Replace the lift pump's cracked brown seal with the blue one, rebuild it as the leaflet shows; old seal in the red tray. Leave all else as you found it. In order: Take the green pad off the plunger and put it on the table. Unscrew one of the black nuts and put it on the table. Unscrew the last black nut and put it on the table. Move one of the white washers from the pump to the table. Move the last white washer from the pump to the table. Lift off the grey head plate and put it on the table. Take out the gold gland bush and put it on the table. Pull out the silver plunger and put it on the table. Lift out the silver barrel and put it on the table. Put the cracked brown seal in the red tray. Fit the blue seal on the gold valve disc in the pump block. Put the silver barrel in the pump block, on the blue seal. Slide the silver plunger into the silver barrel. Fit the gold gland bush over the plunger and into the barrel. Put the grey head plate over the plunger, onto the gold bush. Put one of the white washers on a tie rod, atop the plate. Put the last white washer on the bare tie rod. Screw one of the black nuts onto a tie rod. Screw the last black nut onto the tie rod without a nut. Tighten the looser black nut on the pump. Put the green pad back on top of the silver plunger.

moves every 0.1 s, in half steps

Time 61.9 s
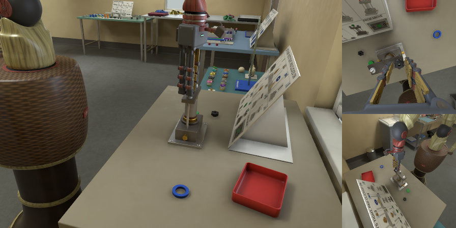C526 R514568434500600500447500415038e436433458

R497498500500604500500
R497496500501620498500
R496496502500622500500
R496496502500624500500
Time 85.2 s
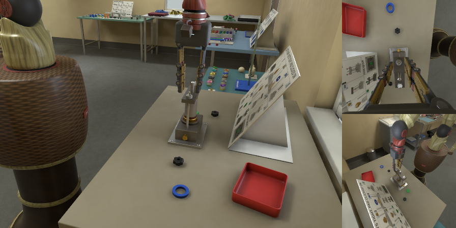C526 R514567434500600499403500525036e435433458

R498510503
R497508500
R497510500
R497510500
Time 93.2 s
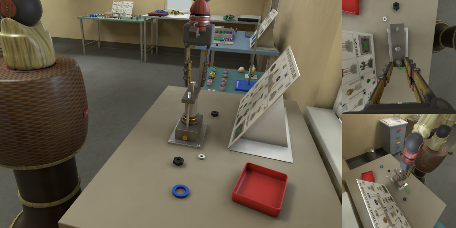C526 R521571459500600500403500525036e440436469

hold
hold
hold
hold
R500498497
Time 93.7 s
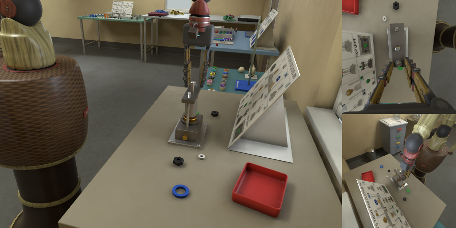C526 R521572459500600500403500525036e440436469

R498498496500500500474
hold
hold
hold
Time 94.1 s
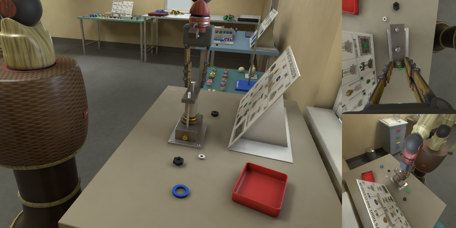C526 R521572459500600500403500525036e440436468

hold
hold
hold
hold
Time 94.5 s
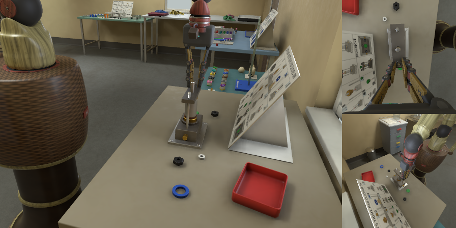C526 R521572459500600500403500525019e440436468

hold
hold
R498494499
R498480499
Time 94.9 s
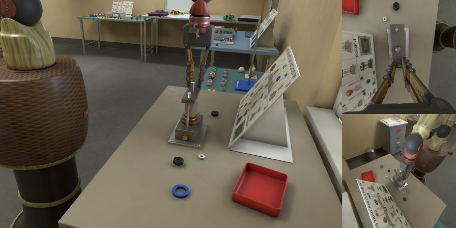C526 R521572459500600500403500525018e440436468

R501464498
R500460503
R501466511
R509478527
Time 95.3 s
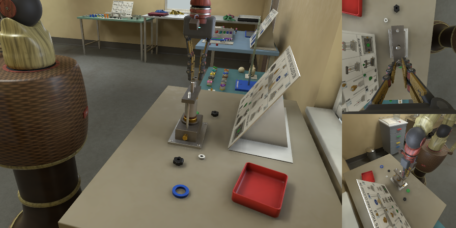C526 R521565460500600500403500525018e437433469

R523492543
R533522549
R541550545
R544576534
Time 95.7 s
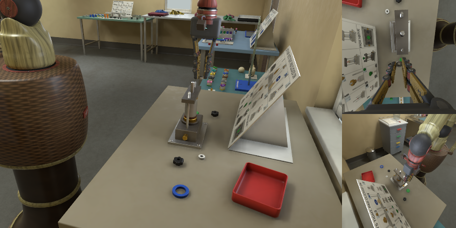C526 R528569469499600499403499525018e444438473

R543590523
R536600513
R529600505
R524598498
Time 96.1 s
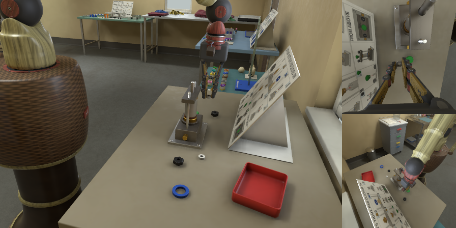C526 R536590473499600500403499525018e457452474

R519590495
R512574494
R508556496
R504534498
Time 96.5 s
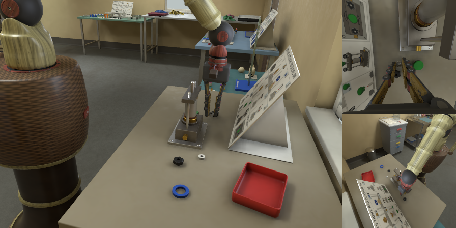C526 R540606472499600500403499525018e465463474

R500520497
R497514498
R496510499
R498504499
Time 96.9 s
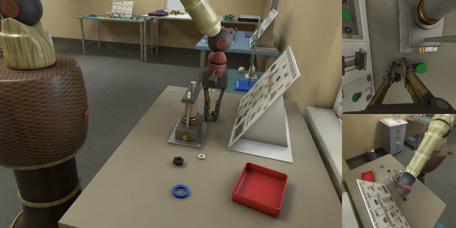C526 R540611472500600500403500525018e466466474

R500498500
hold
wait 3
R497496498
R498496496
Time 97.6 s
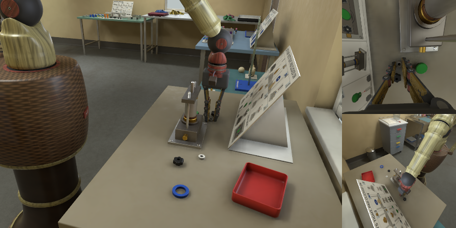C526 R540611472500600500403500525018e466466474

hold
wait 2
R497496500500500500518
hold
hold
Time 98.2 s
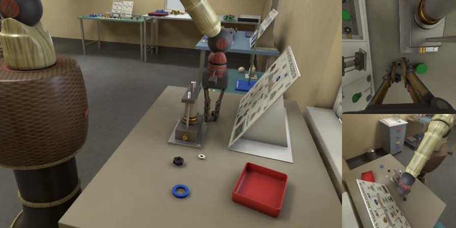C526 R540611472500600500403500525018e466466474

R498498499
hold
hold
hold
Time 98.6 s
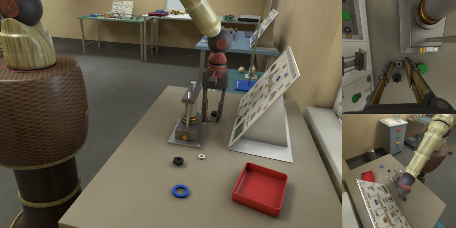C526 R540611472500600500403500525036e467466474

hold
R498486499
R497466498
R496440499
R489416501
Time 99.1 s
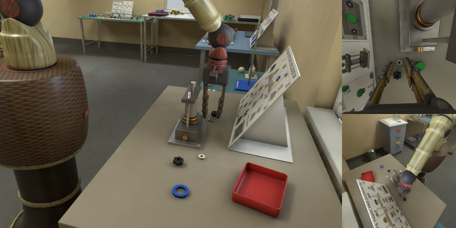C526 R540605472500600500403500525036e464462474

R486400502500500500520
R484392501
R478390496
R470390487
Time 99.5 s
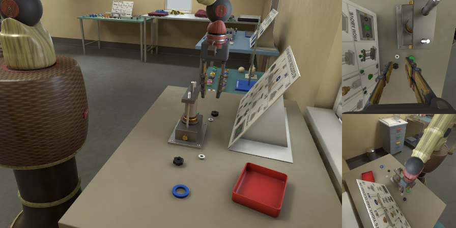C526 R537583472501600500403501525042e454448474

R460398474
R445410460
R439428445
R443450430
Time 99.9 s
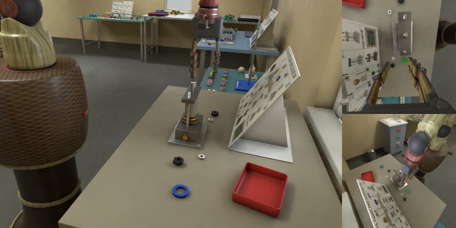C526 R527565465501600500403501525056e440435471

R449472425
R458490427
R469498438
R480504454
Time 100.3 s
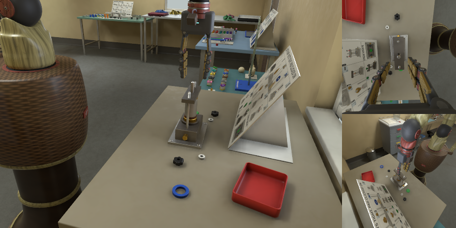C526 R518562450501600500403501525056e434431465

R486514472
R491530488
R497538498
R500534500
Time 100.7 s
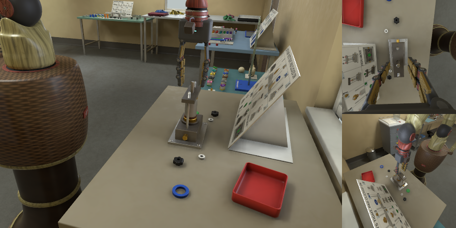C526 R517567446500600500403500525056e436433463

R500524500
R499514502
R499508502
R499506502
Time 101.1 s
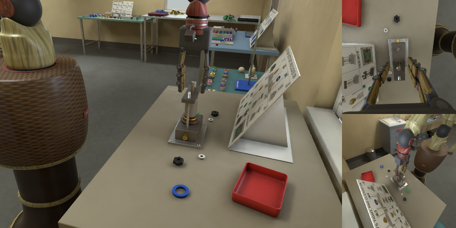C526 R517572446500600500403500525056e438435463

R499508502
R500508503
R499504502
R499500502
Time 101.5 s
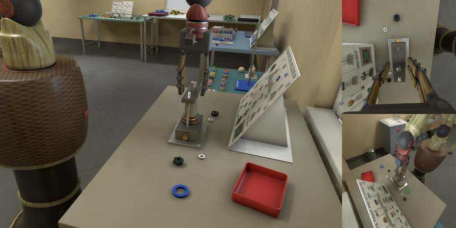C526 R518574447500600500403500525056e439436463

hold
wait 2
R497496500500500500472
hold
hold
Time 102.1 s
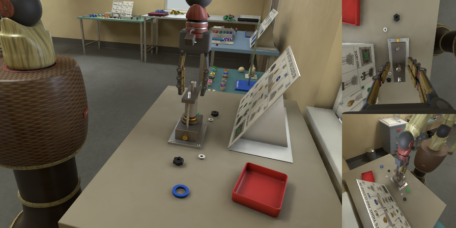C526 R517574447500600500403500525055e439436463

hold
hold
hold
hold
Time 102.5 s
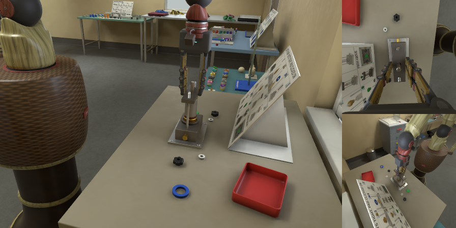C526 R517574447500600500403500525040e439436463

hold
hold
hold
R498494499
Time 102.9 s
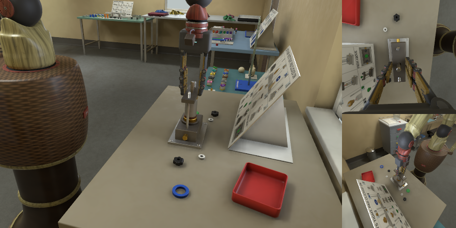C526 R517574447500600500403500525040e439436463

R497478500
R497460500
R496444502
R495438504
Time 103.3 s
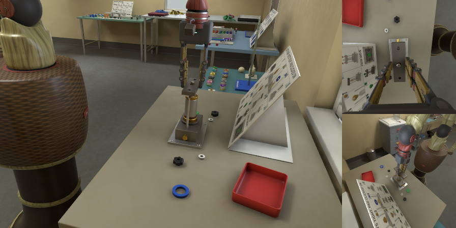C526 R517566447500600500403501525040e436433464

R490442503
R482454501
R458478505
R436500514
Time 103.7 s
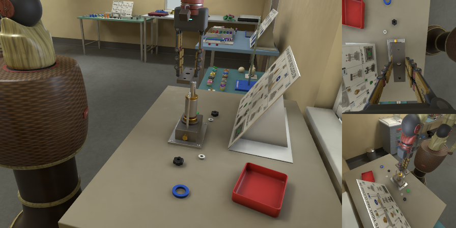C526 R511559448500600500403500525040e429429465

R417534519
R414560519e486496505
R424582520e509510502
R442590519e526522500
